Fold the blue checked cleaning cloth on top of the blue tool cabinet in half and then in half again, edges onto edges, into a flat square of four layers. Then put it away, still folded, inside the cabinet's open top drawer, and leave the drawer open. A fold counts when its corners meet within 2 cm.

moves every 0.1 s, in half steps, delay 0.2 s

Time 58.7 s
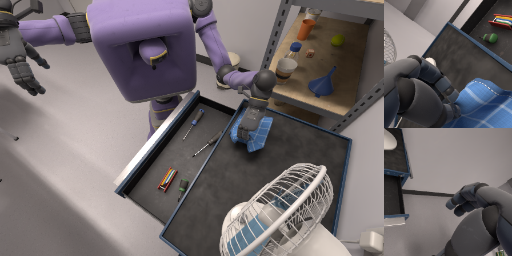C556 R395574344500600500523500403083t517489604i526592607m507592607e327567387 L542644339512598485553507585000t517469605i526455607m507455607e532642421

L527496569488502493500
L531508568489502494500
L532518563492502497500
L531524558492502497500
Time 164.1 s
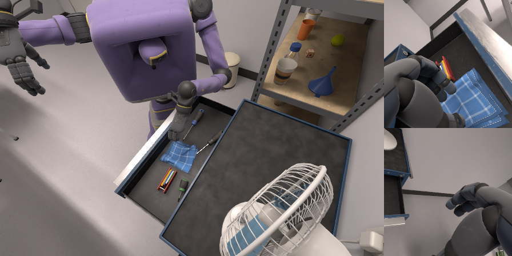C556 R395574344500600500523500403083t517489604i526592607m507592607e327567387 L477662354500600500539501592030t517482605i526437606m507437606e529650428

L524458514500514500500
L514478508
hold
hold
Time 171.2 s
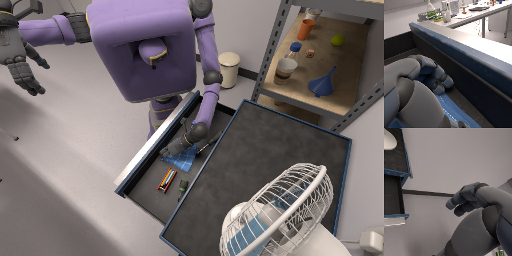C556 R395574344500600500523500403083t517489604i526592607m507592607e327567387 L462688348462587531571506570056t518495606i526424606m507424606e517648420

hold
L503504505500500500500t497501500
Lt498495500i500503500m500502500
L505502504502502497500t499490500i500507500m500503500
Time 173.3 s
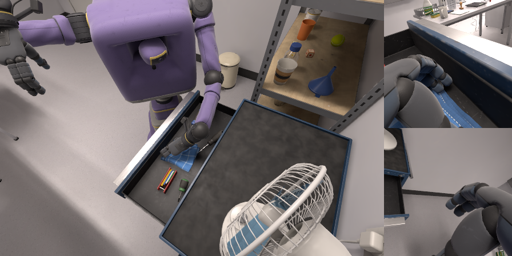C556 R395574343500600500523500403083t517489604i526592607m507592607e327567387 L464686349466588534573502568066t517501605i526420606m507420606e518647419

L524444514491492488500
L532438520486488482500
L536434528485484478500
L539432531483482476500
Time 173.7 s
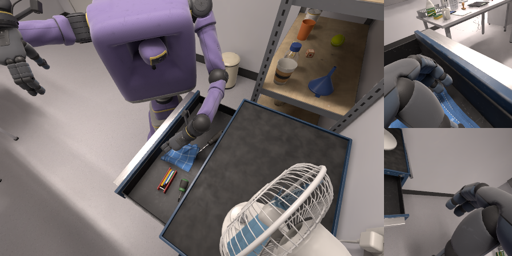C556 R395574343500600500523500403083t517489604i526592607m507592607e327567387 L467676349469590530571501570065t517500606i526420606m507420606e525645420

L541432532481484475500
L541432529481484475500
L539434528483484474500
L534442524485486478500
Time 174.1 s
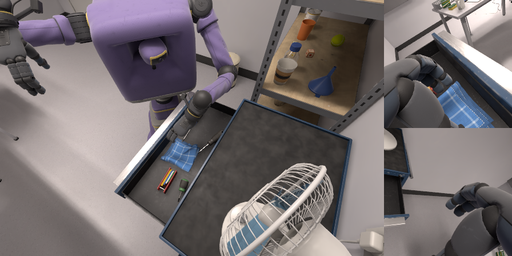C556 R395574344500600500523500403083t517489604i526592607m507592607e327567387 L476662354483597514561499579066t517501606i526419606m507419606e536644426

L526454518488488483500
L517472514493492489500
L507488508
hold
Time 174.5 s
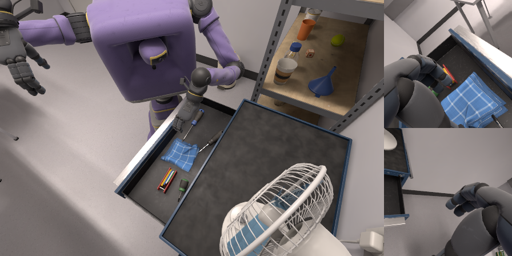C556 R395574344500600500523500403083t517489604i526592607m507592607e327567387 L484650359498600501552500586066t517501606i526419606m507419606e543641427

hold
hold
hold
hold
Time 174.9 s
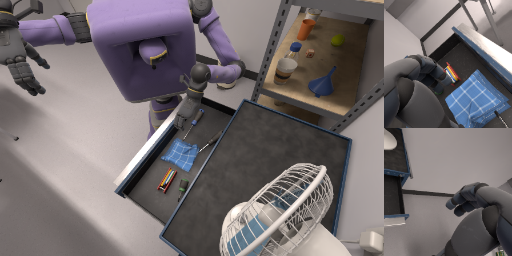C556 R395574344500600500523500403083t517489604i526592607m507592607e327567387 L485648359500600500551500586066t517501606i526419606m507419606e543640427

hold
hold
hold
hold
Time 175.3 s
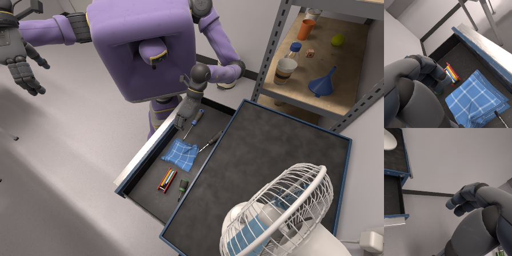C556 R395574344500600500523500403083t517489604i526592607m507592607e327567387 L485648359500600500551500586066t517501606i526419606m507419606e543640427

hold
hold
hold
hold
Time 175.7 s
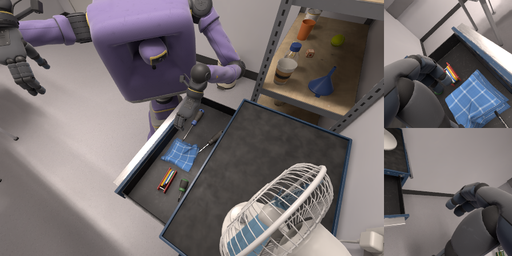C556 R395574344500600500523500403083t517489604i526592607m507592607e327567387 L485648359500600500551500586066t517501606i526419606m507419606e543640427

done
